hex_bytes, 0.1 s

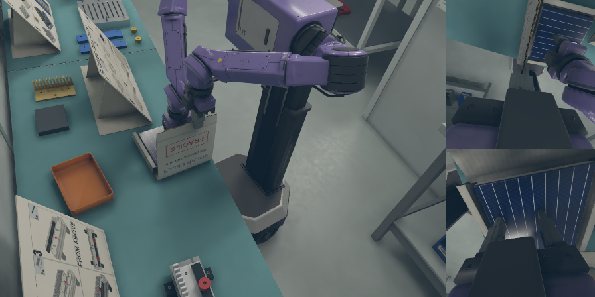R -67 932 844, 0 100 0, -86 0 -51, 61. L -3 747 747, -1 100 2, -51 -2 86, 2. Base. Camera 1820, 7 75 66, 100 -10 0

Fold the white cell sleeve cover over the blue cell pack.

8008008008008008005AB7FF8197FA8178007FFFFD800800800
